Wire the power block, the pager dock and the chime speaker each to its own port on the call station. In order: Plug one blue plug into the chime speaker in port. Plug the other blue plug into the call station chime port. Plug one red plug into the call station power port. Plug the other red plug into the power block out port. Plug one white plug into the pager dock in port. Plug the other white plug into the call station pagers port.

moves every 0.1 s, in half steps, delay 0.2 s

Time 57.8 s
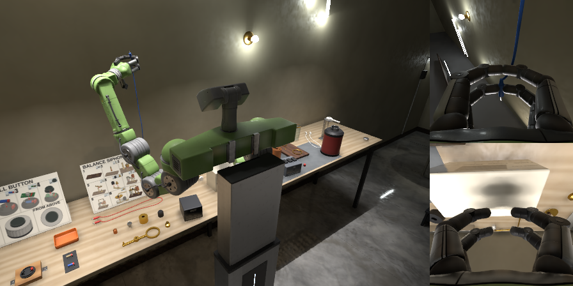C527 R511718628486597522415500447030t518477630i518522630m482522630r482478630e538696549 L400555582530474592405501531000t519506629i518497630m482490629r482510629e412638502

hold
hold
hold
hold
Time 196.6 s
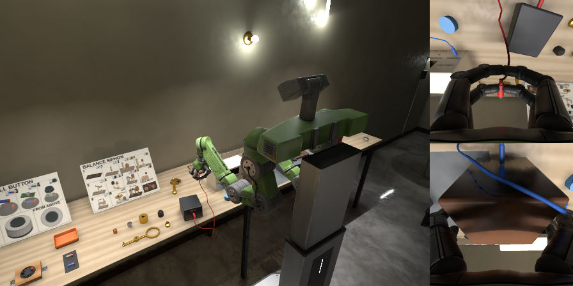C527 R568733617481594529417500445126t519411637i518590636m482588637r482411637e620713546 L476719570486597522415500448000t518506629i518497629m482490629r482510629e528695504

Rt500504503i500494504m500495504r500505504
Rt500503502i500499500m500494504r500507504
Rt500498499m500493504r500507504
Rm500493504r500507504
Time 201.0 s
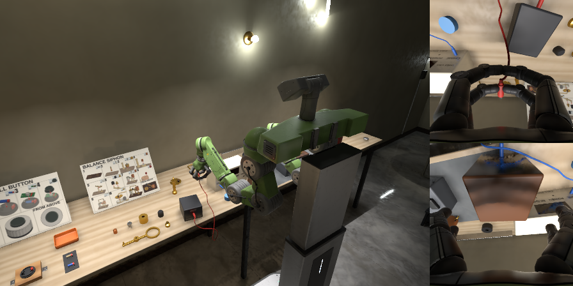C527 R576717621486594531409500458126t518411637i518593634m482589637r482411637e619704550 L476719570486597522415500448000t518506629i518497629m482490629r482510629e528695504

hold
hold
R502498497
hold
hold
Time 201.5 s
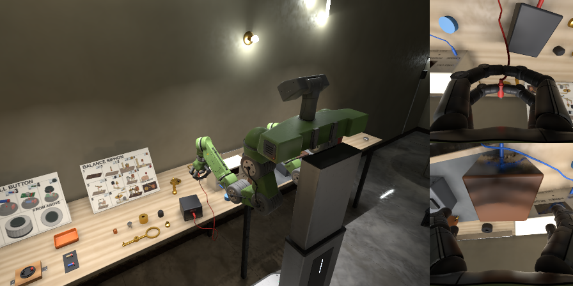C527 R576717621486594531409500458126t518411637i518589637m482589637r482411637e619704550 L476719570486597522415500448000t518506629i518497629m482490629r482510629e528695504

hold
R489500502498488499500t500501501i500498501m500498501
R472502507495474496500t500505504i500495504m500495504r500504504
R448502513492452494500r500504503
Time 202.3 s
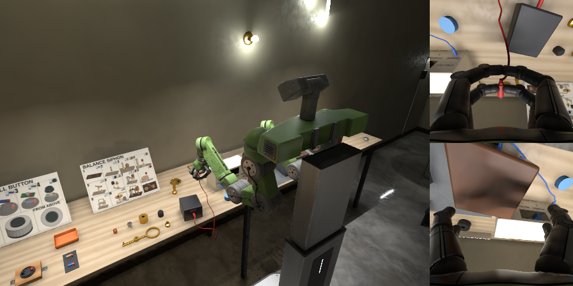C527 R563719624481597518433500426126t518415640i518585640m482585640r482415640e613700557 L476719570486597522415500448000t518506629i518497629m482490629r482510629e528695504

R404504520495416486500
R404504518499416484500
R404504518502418487500
R407504517504420488500
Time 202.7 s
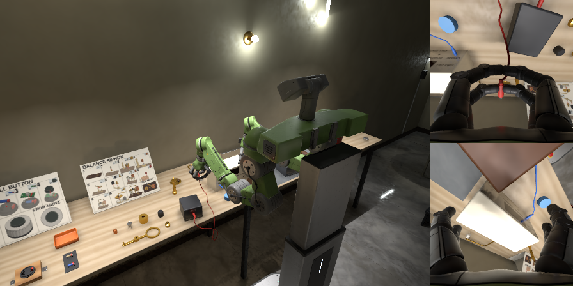C527 R543720629487599501488499401126t518416640i518584641m482584641r482416640e599688572 L476719570486597522415500448000t518506629i518497629m482490629r482510629e528695504

R414502518507426488500
R436500512506442492500
R460500507505462496500
R483500502506482499500
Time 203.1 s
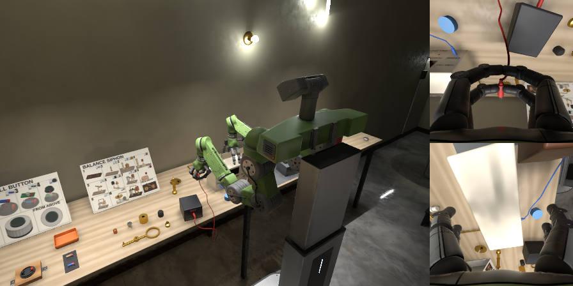C527 R524722633499600498542499409126t518416640i518584641m482584641r482416640e582674581 L476719570486597522415500447000t518506629i518497629m482490629r482510629e528695504

hold
R504498498
hold
hold
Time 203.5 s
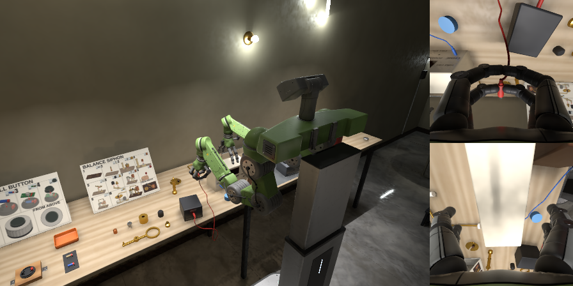C527 R520722634501600500553500415126t518416640i518584641m482584641r482416640e577670582 L476719570486597522415500448000t518506629i518497629m482490629r482510629e528695504

hold
hold
R503498500
hold
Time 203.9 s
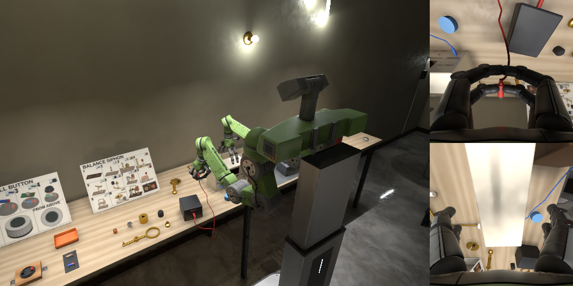C527 R520722634500600501553500415126t518416640i518584641m482584641r482416641e577671582 L476719570486597522415500448000t518506629i518497629m482490629r482510629e528695504

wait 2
R502514497
R502530497
R504542495
R501546496499500502500
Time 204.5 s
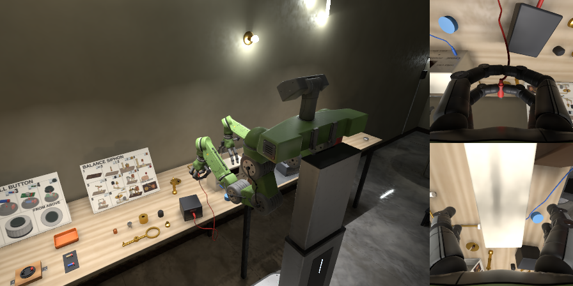C527 R520725634500600500553500415126t518416640i518584641m482584641r482416641e577673582 L476719570486597522415500448000t518506629i518497629m482490629r482510629e528695504

R502548497
R504548498
R504540498
R502530497
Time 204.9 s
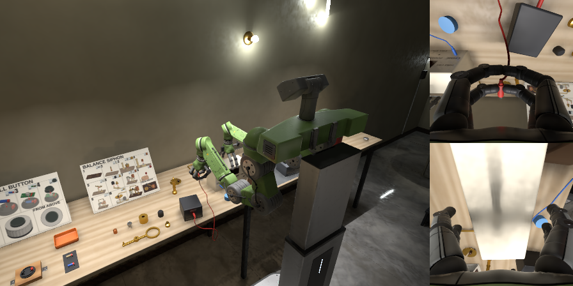C527 R520734633500600500553500415126t518416640i518584641m482584641r482416641e577677582 L476719570486597522415500448000t518506629i518497629m482490629r482510629e528695504

R501516498
hold
hold
hold
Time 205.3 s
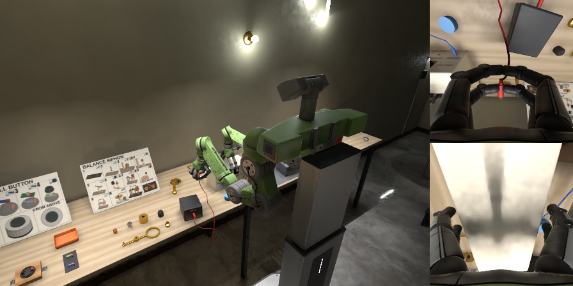C527 R520740633500600500553500415126t518416640i518584641m482584641r482416641e578680581 L476719570486597522415500448000t518506629i518497629m482490629r482510629e528695504

hold
hold
R504496498
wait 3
Rt500504503i500495503m500495503r500505503
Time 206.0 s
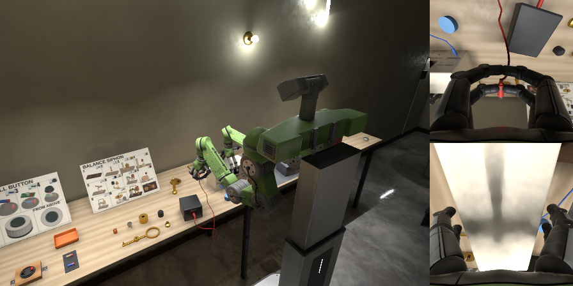C527 R520739633500600500553500415126t518416640i518584641m482584641r482416641e578680581 L476719570486597522415500448000t518506629i518497629m482490629r482510629e528695504

hold
Rt500504503i500495503m500495503r500505503
Rt500504502i500495503m500496503r500504503
Rt500504502i500496503m500496503r500504503
Rt500503502i500495503m500495503r500505503
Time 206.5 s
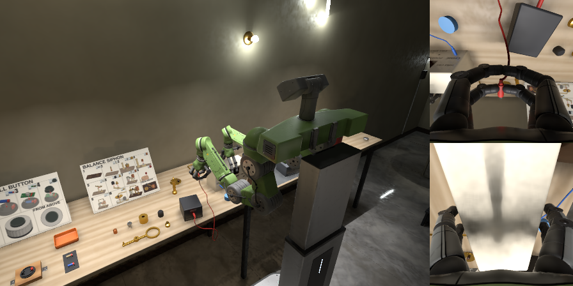C527 R520739633500600500553500415126t518420644i518579644m482579644r482421644e578680581 L476719570486597522415500448000t518506629i518497629m482490629r482510629e528695504

Rt500503501i500494501m500493501r500507501
Rt500503502i500493501m500493501r500507501
Rt500504501i500501500m500501500r500500501
Rt500504501i500503500m500503500r500497500
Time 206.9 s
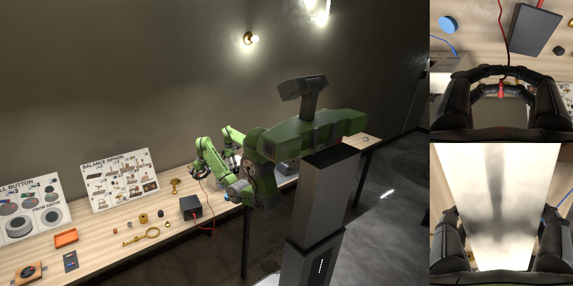C527 R520739633500600500553500415126t518425646i518572647m482572647r482428646e578680581 L476719570486597522415500448000t518506629i518497629m482490629r482510629e528695504

Ri500491502m500490502r500511502
Rt500512504i500473505m500473505r500530505
Rt500523505i500459504m500459504r500543503
Rt500526505i500461503m500461503r500542503
R502496497m500462503
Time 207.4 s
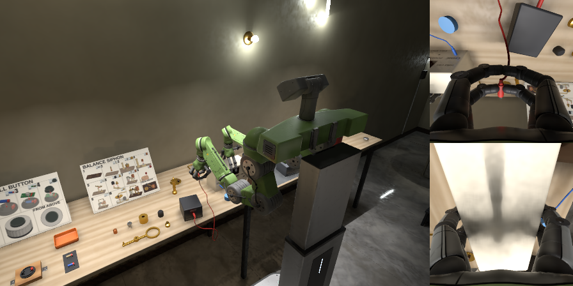C527 R520739633500600500553500415122t518429647i518567648m482567648r482433647e578680581 L476719570486597522415500448000t518506629i518497629m482490629r482510629e528695504

R502492497i500462503m500461503r500539503
R500490493500506500500
R496488485500516500500
R492486477500524500500
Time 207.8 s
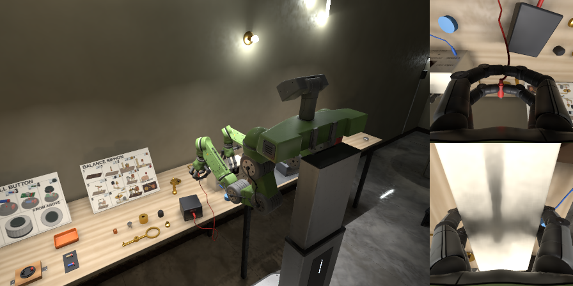C527 R520739633500600500553500415117t518432648i518565648m482566648r482435648e578680581 L476719570486597522415500448000t518506629i518497629m482490629r482510629e528695504

R489486474500528500500
R488486473500530500500
R487486475500532500500
R488488476500530500500
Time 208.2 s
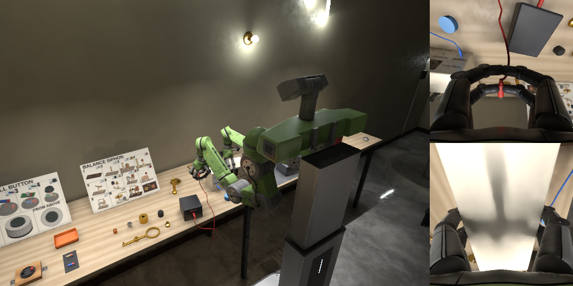C527 R519739629500600500538500407117t518432648i518565648m482566648r482435648e578682579 L476719570486597522415500448000t518506629i518497629m482490629r482510629e528695504

R491492478500524500500
R496498485500516500500
R500502493
R502504497
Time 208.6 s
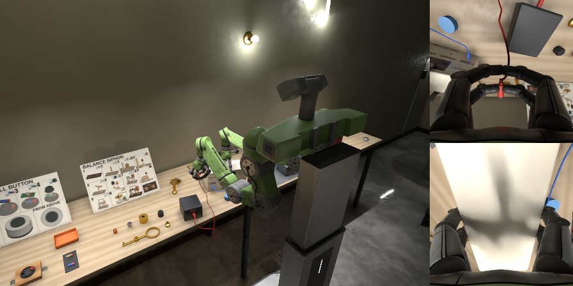C527 R516739625500600500520500402117t518432648i518565648m482566648r482435648e576683577 L476719570486597522415500448000t518506629i518497629m482490629r482510629e528695504

hold
R502504497500502500500
hold
hold
Rt500511503i500481504m500480504r500520504
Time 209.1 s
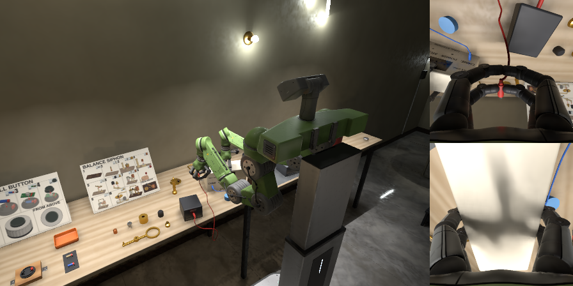C527 R516739625500600500519500402121t518430647i518567648m482567647r482433648e576683577 L476719570486597522415500448000t518506629i518497629m482490629r482510629e528695504

Rt500499500i500500501m500500501r500500501
Ri500501500m500501500r500499500
Rt500500501i500500501m500500501r500500501
Rt500500501i500500501m500500501r500500501
Rt500500501i500500501m500500501r500500501
Rt500494497i500507497m500507497r500492497
Rt500488492i500514493m500514493r500485493
Rt500487491i500515492m500514492r500484491
R503500500t500494496i500508496m500507496r500492495
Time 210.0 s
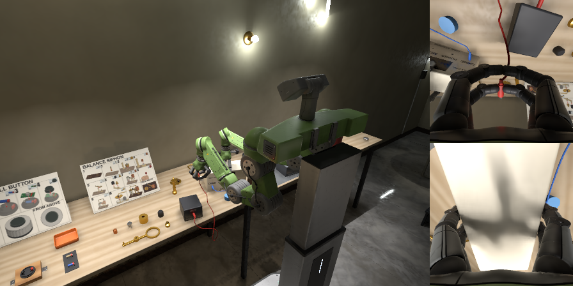C527 R516740625500600500518500402126t518421644i518577645m482577644r482423645e576684577 L476719570486597522415500448000t518506629i518497629m482490629r482510629e528695504

Rt500500501i500502499r500499499
Ri500499500
Rt500502501
hold
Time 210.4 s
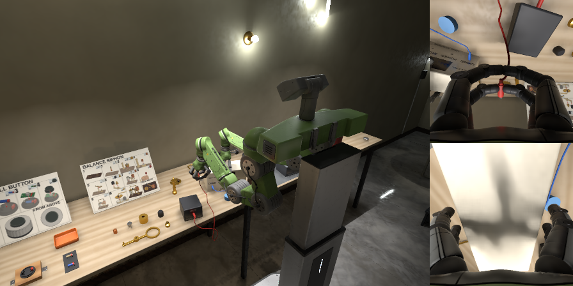C527 R515740625500600500518500402126t518415640i518585641m482585640r482415640e576684577 L476719570486597522415500448000t518506629i518497629m482490629r482510629e528695504

R504488498
R504472498
R504454498
R503444500
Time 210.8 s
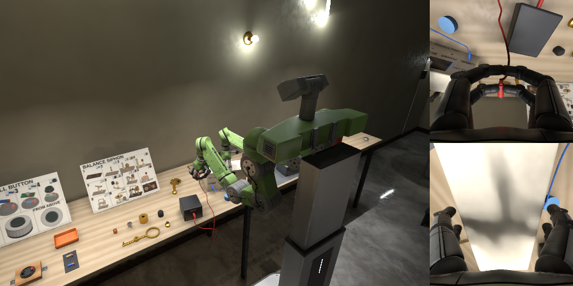C527 R516738625500600500518500402126t518416641i518584640m482584640r482416641e576684577 L476719570486597522415500448000t518506629i518497629m482490629r482510629e528695504

R501440498
R501448498
R503462500
hold
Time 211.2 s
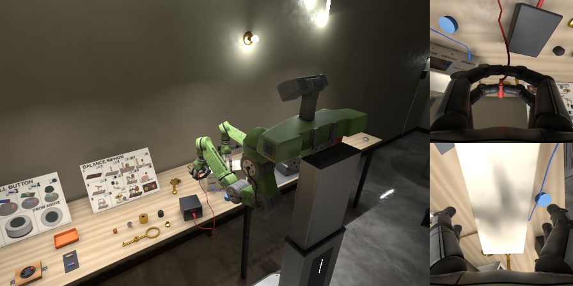C527 R516727625500600500518500402126t518416641i518584640m482584640r482416641e576679577 L476719570486597522415500448000t518506629i518497629m482490629r482510629e528695504

hold
hold
hold
Ri500499501m500499501
Rt500503502i500497502m500497502r500503502
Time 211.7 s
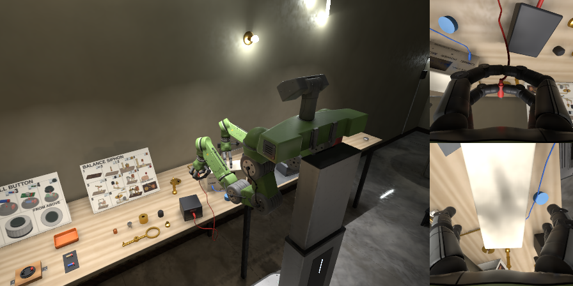C527 R516724625500600500518500402126t518416641i518584641m482584640r482416641e575676577 L476719570486597522415500448000t518506629i518497629m482490629r482510629e528695504

Rt500506504i500494504m500493504r500507504
Rt500508505i500492505m500491505r500509505
Rt500507504i500493504r500507504
hold
hold
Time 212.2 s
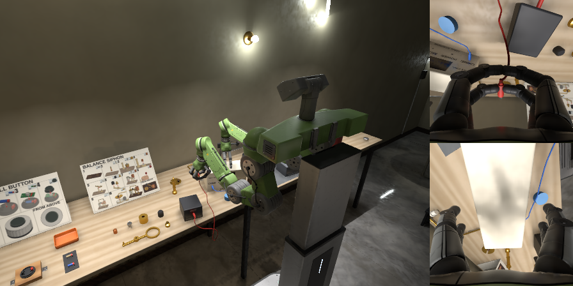C527 R516724625500600500518500402126t518423645i518578645m482577645r482423645e575676577 L476719570486597522415500448000t518506629i518497629m482490629r482510629e528695504

Rm500499501
hold
R497496500499506504500t500505500i500494501m500494501r500506501 L509504502498502499500
R487496508498514513500i500494500 L520512507497506498500
R474496515498524526500t500504500i500495500r500505500e508518513 L538528516492510497500
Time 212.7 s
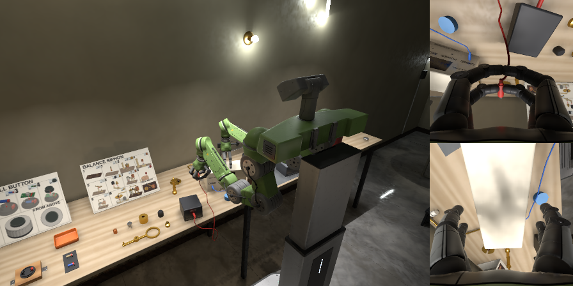C527 R516724625500600500518500402126t518426647i518575646m482575646r482426646e575676577 L476719570486597522415500448000t518506629i518497629m482490629r482510629e528695504

R457494520498538539500t500503500i500496500m500496500r500504500e517536508 L561548526486516495500e504504508
R454494521500542543500t500503500i500495500r500504500e510526503 L579562532483522492500e513516520
R462494517502534537500t500503500m500497500r500504500 L585566537482524491500
R476496509502522524500t500503500i500496500m500497500r500504500 L585568540480526493500
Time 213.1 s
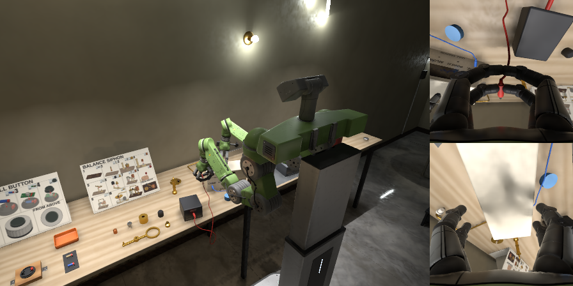C527 R509723628484599500500500400119t518432647i518567647m482568647r482433647e577680579 L483725573491598517411500454000t518506629i518497629m482490629r482510629e529696505

R490498503502510511500t500503500i500496500m500497500r500503500 L587570541480526493500
Rt500503500i500496500m500497500r500503500 L582570537482524494500
Rt500503500i500496500m500497500r500503500 L574570531484520495500
Rt500503500i500496500m500497500r500503500 L554568521490514497500
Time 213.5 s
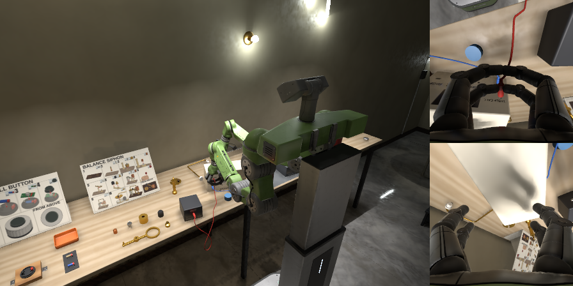C527 R503723630467594505483499401109t518437647i518562647m482563647r482438647e579684578 L501740581498600503404499471000t518506629i518497629m482490629r482510629e532699511

Rt500503500i500496500m500497500r500503500 L532566511497508498500
Rt500503500i500496500m500497500r500504500 L514556505498504499500
Rt500503500i500495500m500497500 L504540501
Rt500503500i500495500r500504500 L501522498
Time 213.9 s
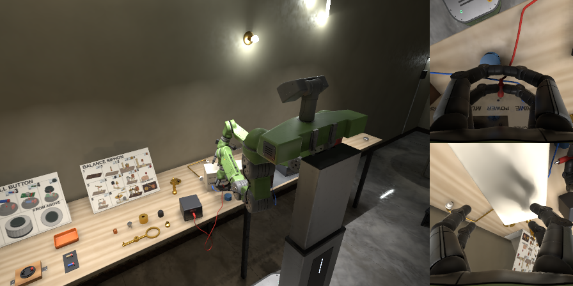C527 R503723631467594505483500401100t518441647i518557647m482560647r482441647e580684578 L513755586500600494402499482000t518506629i518497629m482490629r482510629e534703516

Rt500503500i500495500m500497500r500504500 L501508498503500500500
Rt500503500i500495500r500504500
Rt500503500i500495500m500497500r500504500
Rt500503500i500495500m500497500r500504500
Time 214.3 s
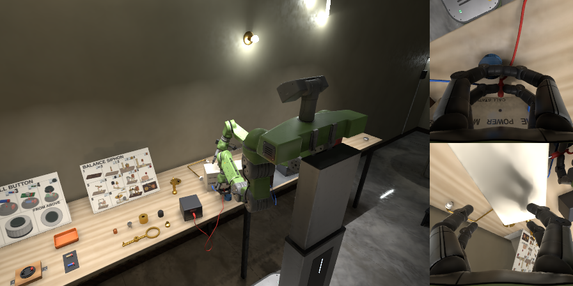C527 R503723630467594505483500401090t518445647i518550647m482556647r482447647e580684578 L513761587501600494401500483000t518506629i518497629m482490629r482510629e535705516

Rt500503500i500495500r500504500
Rt500503500i500495500m500497500r500504500
Rt500504500i500495500m500497500r500504500
Rt500504500i500495500m500497500r500504500
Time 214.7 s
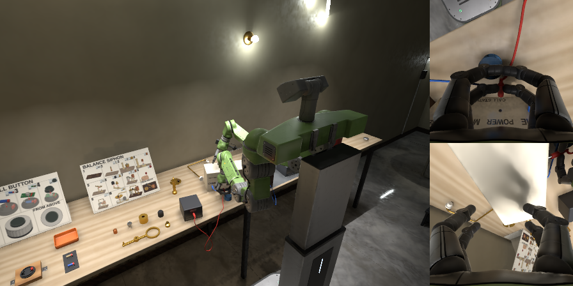C527 R503723631467594505483500401080t518449647i518545647m482553647r482451647e580684578 L513761587501600494401500483000t518506629i518497629m482490629r482510629e535705516

Rt500504500i500495500m500497500r500504500
Rt500503500i500495500m500497500r500504500
Rt500503500i500495500m500496500r500505500
Rt500503500i500495500r500505500
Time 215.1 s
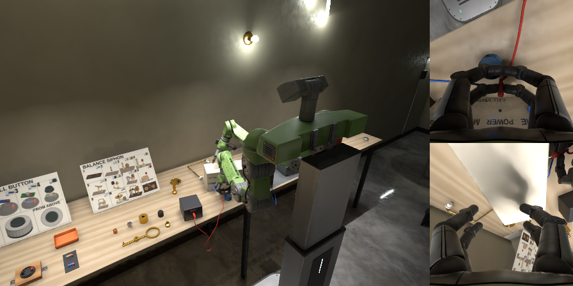C527 R503723631467594505483500401068t518454647i518538647m482549647r482456647e580684578 L513761587500600494401500483000t518506629i518497629m482490629r482510629e535705516

Rt500504500i500495500m500496500r500505500
Rt500504500i500495500m500496500r500505500
Rt500505500i500495500m500496500r500505500
Rt500505500i500495500m500496500r500505500
